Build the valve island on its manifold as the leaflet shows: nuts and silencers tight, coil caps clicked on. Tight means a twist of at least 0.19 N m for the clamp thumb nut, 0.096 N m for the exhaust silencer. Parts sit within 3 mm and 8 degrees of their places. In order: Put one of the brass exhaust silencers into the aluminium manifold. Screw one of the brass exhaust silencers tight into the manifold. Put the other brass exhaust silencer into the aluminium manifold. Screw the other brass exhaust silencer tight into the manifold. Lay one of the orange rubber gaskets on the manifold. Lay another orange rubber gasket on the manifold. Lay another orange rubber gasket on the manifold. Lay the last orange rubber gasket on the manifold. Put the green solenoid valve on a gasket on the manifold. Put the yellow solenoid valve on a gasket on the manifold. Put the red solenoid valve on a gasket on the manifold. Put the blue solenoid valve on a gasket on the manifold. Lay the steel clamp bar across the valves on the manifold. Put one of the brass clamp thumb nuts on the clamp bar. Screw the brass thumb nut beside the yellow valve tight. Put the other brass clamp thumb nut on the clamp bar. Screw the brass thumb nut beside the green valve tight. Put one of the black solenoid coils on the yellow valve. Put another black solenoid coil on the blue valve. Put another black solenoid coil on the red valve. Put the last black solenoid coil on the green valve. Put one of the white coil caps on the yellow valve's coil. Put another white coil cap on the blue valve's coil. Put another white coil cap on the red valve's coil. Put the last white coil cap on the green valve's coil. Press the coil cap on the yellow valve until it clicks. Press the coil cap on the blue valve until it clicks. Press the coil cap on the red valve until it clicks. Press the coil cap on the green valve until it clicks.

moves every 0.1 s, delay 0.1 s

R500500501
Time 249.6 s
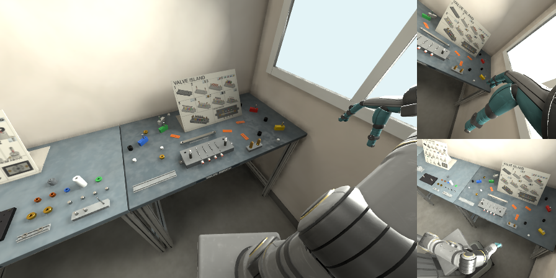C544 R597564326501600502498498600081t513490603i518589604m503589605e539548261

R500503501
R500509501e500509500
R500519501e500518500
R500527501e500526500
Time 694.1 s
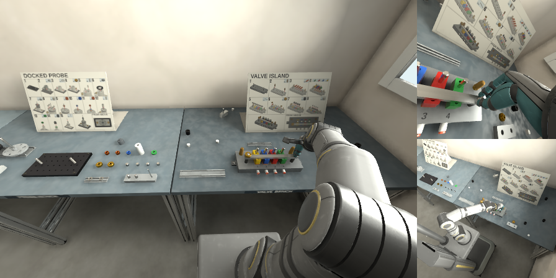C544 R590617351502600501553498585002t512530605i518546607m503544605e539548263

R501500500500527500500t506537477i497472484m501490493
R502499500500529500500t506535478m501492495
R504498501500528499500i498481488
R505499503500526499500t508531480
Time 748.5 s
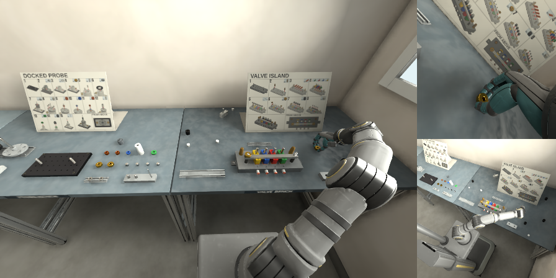C544 R631632373501600502497498600018t513523605i517553606m503554605e579573292

R471471485500470500500
R461466478500460500500
R455464474500452500500
R451466473499448500500
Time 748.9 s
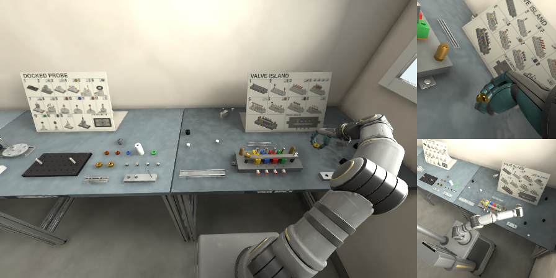C544 R620623368500600503463498593018t513523605i517553606m503554605e578570289

R450470473499447501500
R451473472499447501500
R453477472499447501500
R454483473499449501500
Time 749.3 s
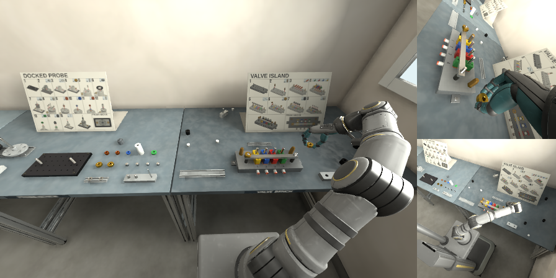C544 R604613359500600502417499555018t513523604i517553606m503554605e576567287

R459489477499454501500
R466495481499463501500
R476499487499474501500
Rt500511497i500491497m501496498
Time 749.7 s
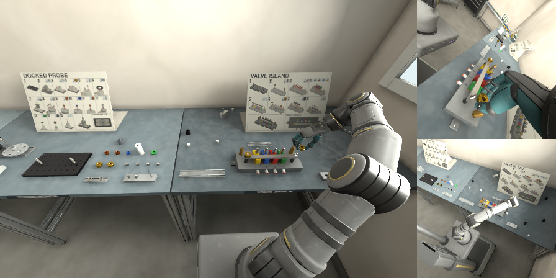C544 R590609351499600501400498508018t513523604i517553606m503554605e573565288

R495501498500494500500
hold
R499500500
hold
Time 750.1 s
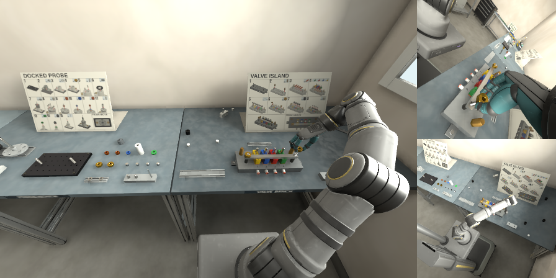C544 R588610350498600501400498500018t513523604i518553605m504553605e572564288

hold
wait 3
R500502501
R500504501
R500506501
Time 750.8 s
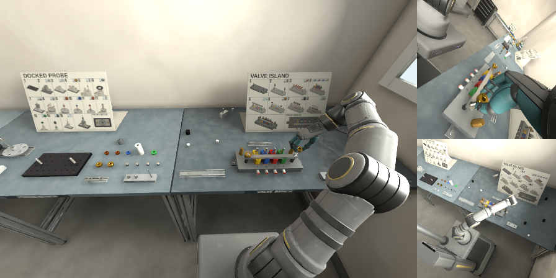C544 R588610350498600501400498500018t513523604i518553605m504553605e572564288

R499505500
Rt502512497
R500501500
hold
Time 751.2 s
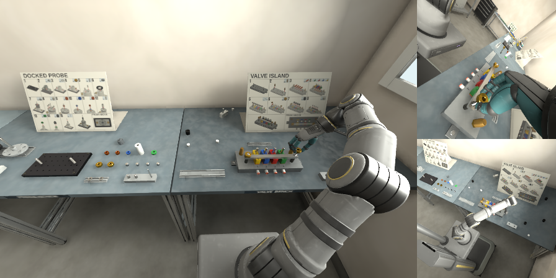C544 R588612350498600501400498500018t513523604i518553605m504553605e572564288

hold
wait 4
R499501501
R499502501
R499503501
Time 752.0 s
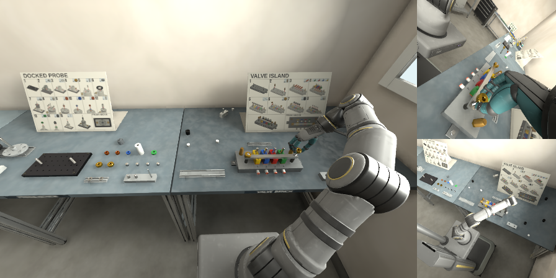C544 R588612350498600501400498500018t513522605i518553605m504553605e572564288

R500503501
R500503500
R500504500
R500506500
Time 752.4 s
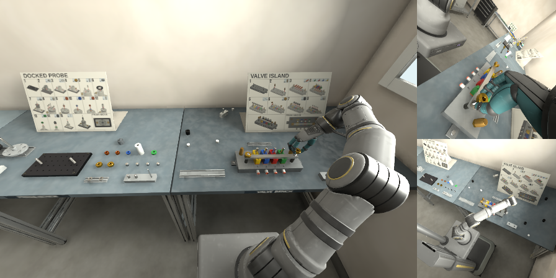C544 R588613350498600501400498500018t513522605i518553605m504553605e572564288

R500508501
R500509501
R500507500
hold
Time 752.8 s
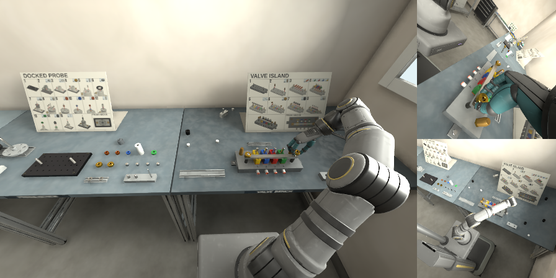C544 R588615350498600501400498500018t514522605i518552605m504553605e573565288

hold
hold
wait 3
R499500501500523500500
R499500501500546500500
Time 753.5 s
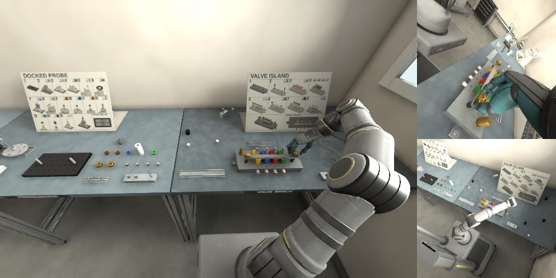C544 R588616350498600501400498500018t514522605i518552605m504553605e573565288

R499500501500565500500
R499500502500571501500
R499500502500572500500
R500500502500573500500
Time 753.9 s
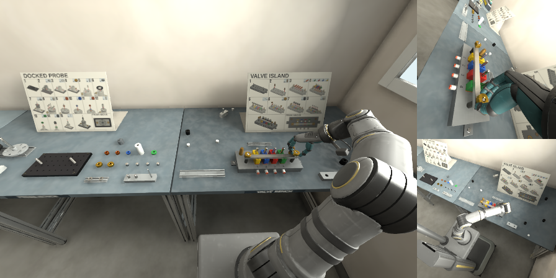C544 R588616351499600501431498573018t513522605i518552605m504553605e560553275

R500500502500573500500
R500500501501572500500t504513497i499494498m500498500
R501500501501567500500
R501500501501561499500
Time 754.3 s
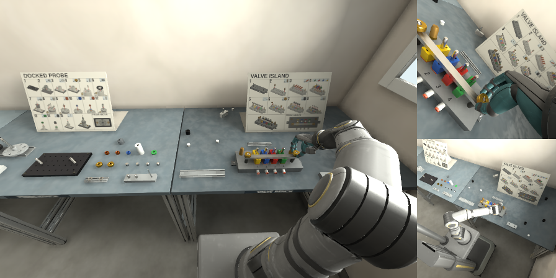C544 R589616352500600501498499600018t513522605i518552605m504553605e546549269

R501500501500557499500
R500500501500554499500
R500500501500552499500t502512497i499491497m500496498e486501505
R500500501500554499500
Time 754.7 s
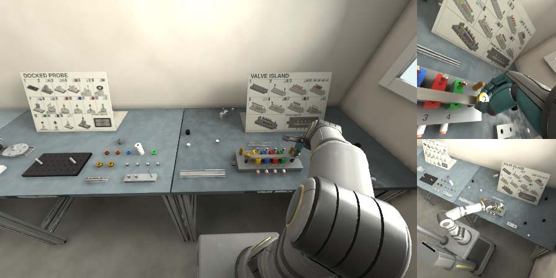C544 R590616351501600500560499580018t514523605i518554605m504554606e536548265

R501501500500557499500
R502500500500562499500
R502499500500567498500
R502498500500570498500t501510497
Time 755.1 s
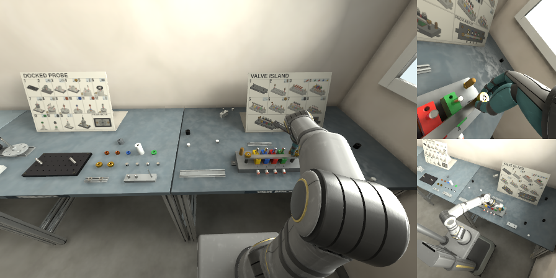C544 R590616351500600499596500527018t515524604i517555605m503554605e539548268

R502499499500572498500
R501499499499573498500
R500500498498573499500
R500500498498564499500t499512497i500491498
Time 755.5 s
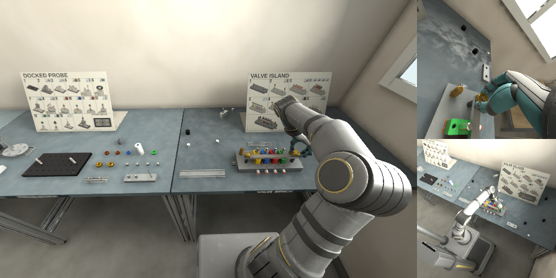C544 R590616350500600500585499447018t515523605i517553605m503553605e559555282

R499500499499542499500
R499500499499520499500
hold
hold
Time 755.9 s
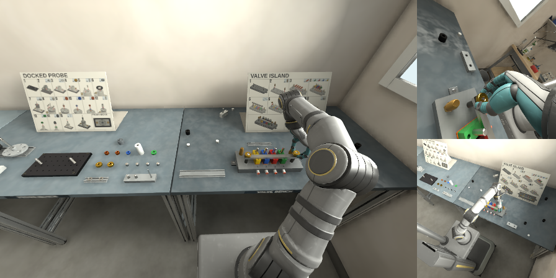C544 R590616349501600498550498414018t514523605i518553606m503553605e564563294

hold
Rt500507498i499495498m500498499
Rt500501500i500499500m500499500
Rt500499500i500501500m500501500
Rt500499500i500502500m500502500
R500500500t500498500i500502500m500503500
Rt500498500i500503500m500503500
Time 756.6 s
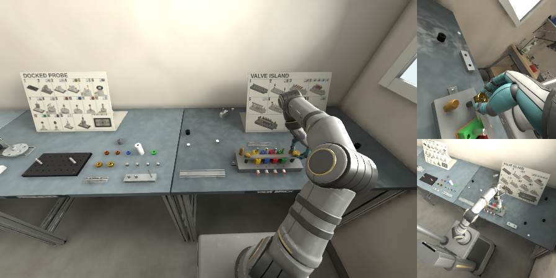C544 R590616349501600498551498414022t514520605i518555606m503554605e564563294

Rt499494499i500509499m500507500
Rt499495499i500507499
Rt499498500i500505500
Rm500502500
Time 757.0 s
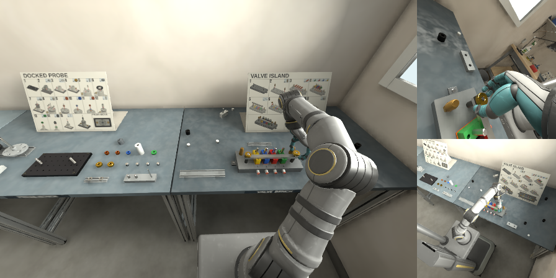C544 R590616349501600498551498414033t514515604i518562605m503561605e564563294

R500500500500491500500
R500500501500470500500
R500499502500448500500
R500499501500434500500
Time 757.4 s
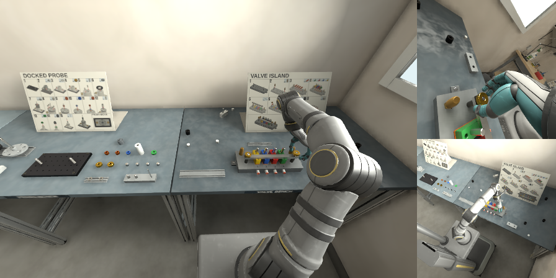C544 R590616349501600498565498424034t513516605i518563606m503562605e563562292

R499499501500429500500
R499499500500428500500
R498500500500429500500
R499500500500432500500
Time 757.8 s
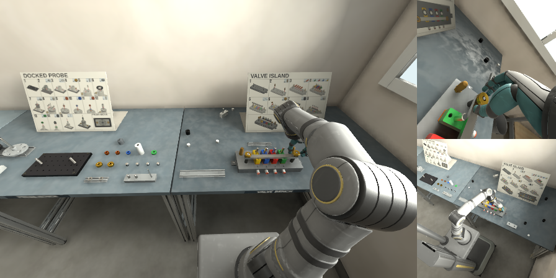C544 R590616350501600499600499496034t513516605i518563606m503562605e552551276

R500500500500436500500
R501498501501441500500
R502497501502445500500
R502497501502448500500
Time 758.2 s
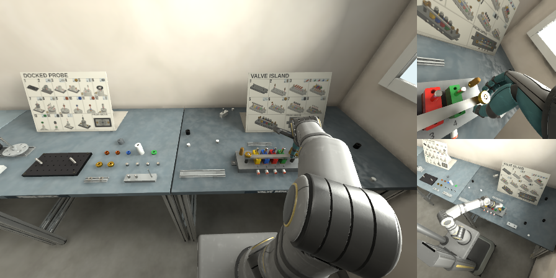C544 R590617351501600499577500564034t513516605i518563606m503562605e536548266

R502498501502448500500
R501498502502447500500
R500498502501443501500
R500498502501437501500
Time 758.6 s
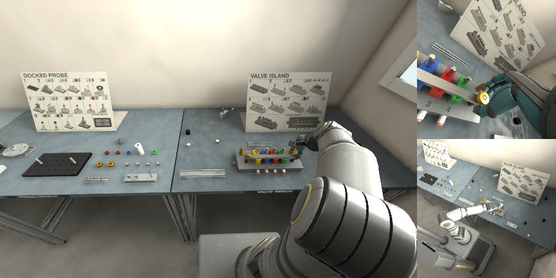C544 R589616351502600501527499596034t513516605i518563606m503562605e538548265

R500499501501432501500
R500499501501428501500
R500499500501427501500
R501500500500427501500e556526534
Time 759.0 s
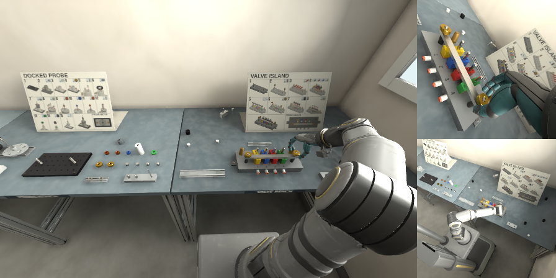C544 R588616351501600502452499587034t513516605i518563606m503562605e550550271

R501500499500427501500
R502500499499428501500
R502500499499441501500t500506500i500494500m500496501
R501500500499463501500
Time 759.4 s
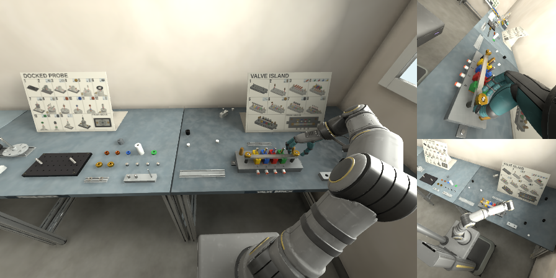C544 R588616350499600502401499514032t513517605i518562606m503561605e570562286

Rt500506500i500494500m500495501
Rt499505500i500493500m500494500
Rt499500500i500494500m500494500
Ri500493499m500494499
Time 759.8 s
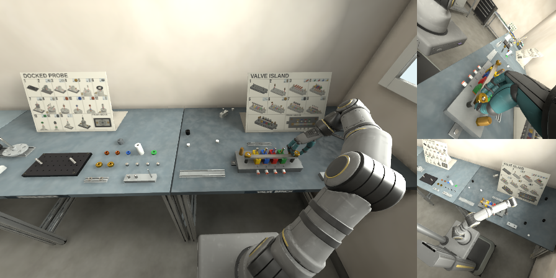C544 R588616350498600501400498500021t513522605i518555606m503555606e572564289

Rt500503499i500497499m500498499
Rt501508498i499496499
Rt501513497i499494498m500498499
Rt501514496i499492497m500497498
R500500500500512500500t501513497m500496499
R499500501500534500500
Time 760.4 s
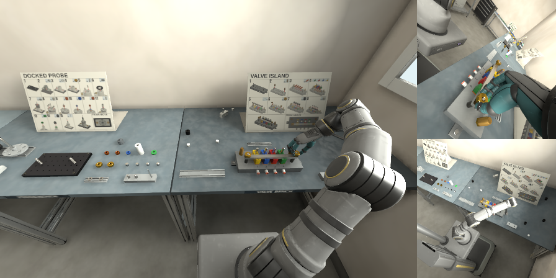C544 R588616350498600501400498500018t513523605i518553606m503554605e572564289

R499499501500555500500
R499499501500567500500
R500499502500571500500
R500500501500572500500
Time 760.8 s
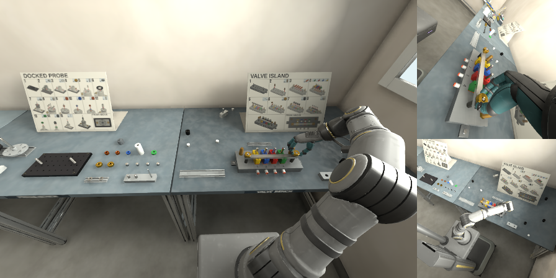C544 R588616351499600502412498548018t513522605i518553605m503553605e565557280

R500500501500572500500
R500499501500572500500
R501499501500570500500
R501500500500565499500
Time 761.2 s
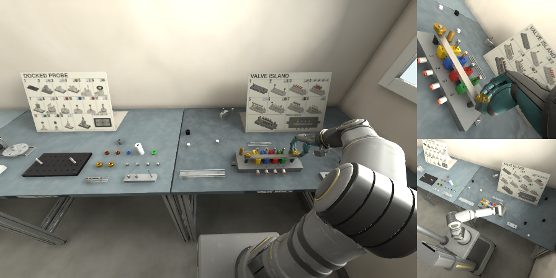C544 R589616351500600501477499597018t512523605i518553605m503553606e548549270

R501500500500560499500
R501500500501556499500
R501500501501553499500e483500502
R501500501500553499500i499490497m501495497
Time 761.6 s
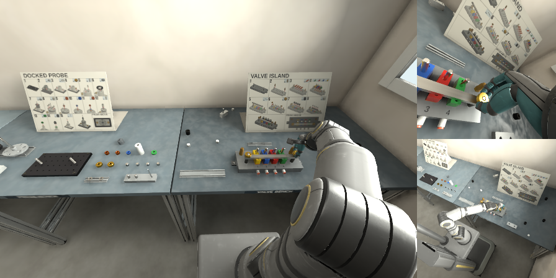C544 R590616351501600501548499588018t512524604i518554605m503554606e537548264

R501500501499556499500
R502500500499560499500
R502499500500565498500
R502498500500569498500
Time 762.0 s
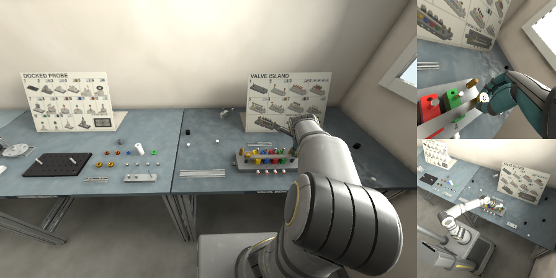C544 R590616351500600500591500542018t512525604i518555605m503555605e538548268

R502498500500571498500
R502499499499572499500
R501500499498573499500
R501500499498570499500
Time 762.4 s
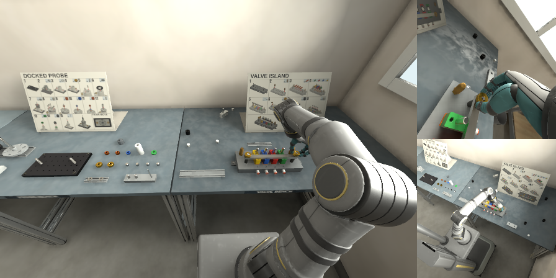C544 R590616350500600500593500464018t513524605i518554605m504554605e557554280

R500500499498551499500
R500500499498528499500
R500500499499510500500
hold
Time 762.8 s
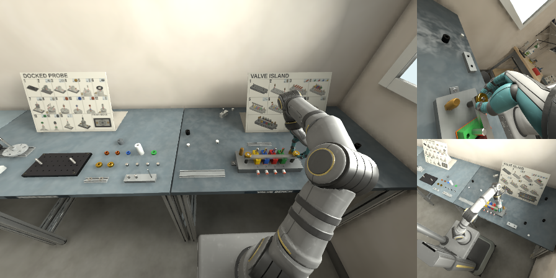C544 R590616349501600498553498415018t513523605i518554605m504553605e563563294

Ri500491498m500497500
hold
Rt500507499i500495499m500498500
Rt500501500i499500499m500500499
Rt500499500i499501500m500501499
Rt500499500i499502500m500502500
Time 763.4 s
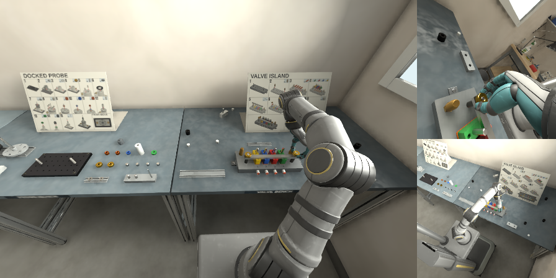C544 R590616349500600498550498414019t513522605i518554606m504553605e564563294

Rt500498500i500502500m500503500
Rt500498500i500503500m500503500
Rt500494499i500507499m500506500
Rt500496499m500506500
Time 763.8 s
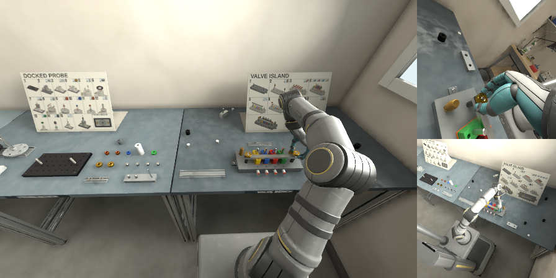C544 R590616349500600498551498414025t513520605i518557606m504557605e564563294

Ri500504500
hold
R500500501500490500500
R500499501500468500500
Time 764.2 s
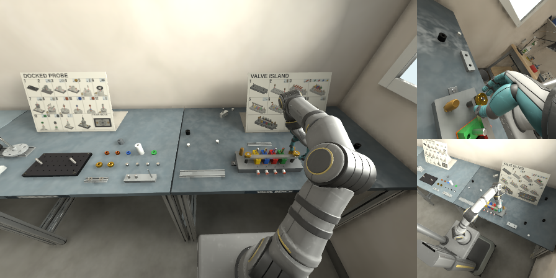C544 R590616349500600498551498414034t513516604i518562605m503562605e564563294

R500499501501446500500e483473463
R499499501501433500500
R499499500500429500500
R499499501500428499500
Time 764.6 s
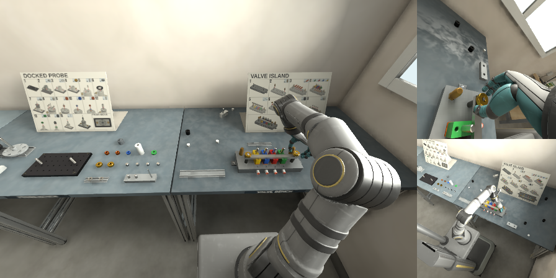C544 R591616350501600499590499457034t513516604i518562605m504562605e559556285

R498500500500429500500
R498501500500431500500
R499500500500434500500
R501498501501440500500
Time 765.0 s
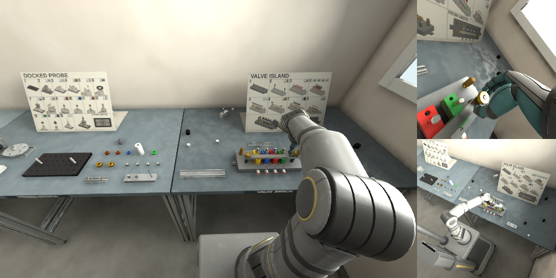C544 R590617351501600498593500537034t513516604i518562605m504562605e542548269

R502497501502445500500
R502497501503448500500
R502498501502448500500
R501498502502447500500
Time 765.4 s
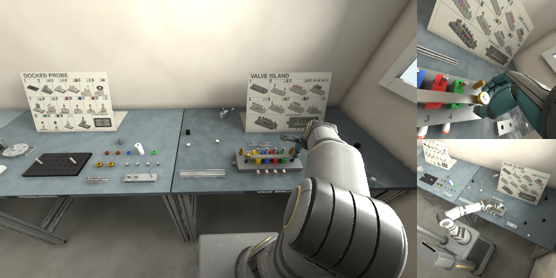C544 R589617351501600500552499586034t513516604i518562605m504562605e535548265

R501498502501442501500
R500499502501436501500
R500499502501430501500
R501499501501428501500
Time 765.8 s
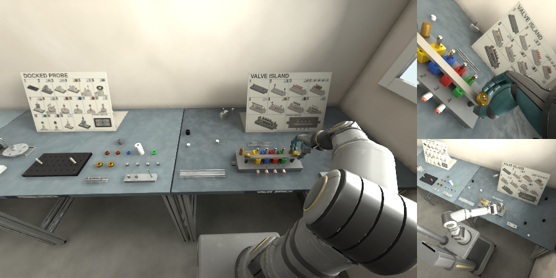C544 R589616351501600501487499599034t513516604i518562605m504562605e544548267

R501500500501427501500
R501500499500427501500
R500501499500427501500e550533537
R501501499499428501500
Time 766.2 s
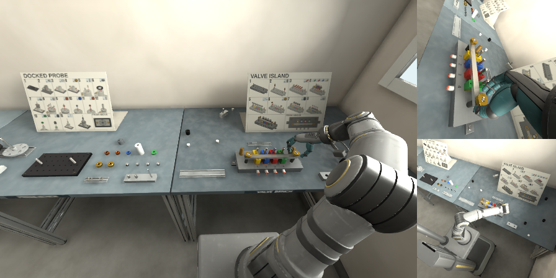C544 R588616351500600502417499556034t513516604i518562605m504562605e560554278

R501501499499445501500
R501500499499468501500
hold
Rt500501500i500498500
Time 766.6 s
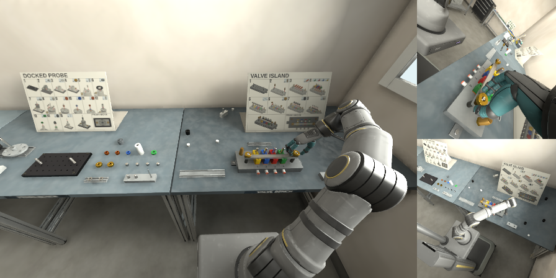C544 R588616350498600501400498501034t513516604i518562605m504562605e571564288

R500500501499499500500t500505500i500494500m500496500
R500500501
Ri500494500m500496501
Rt500503501i500494500m500496501
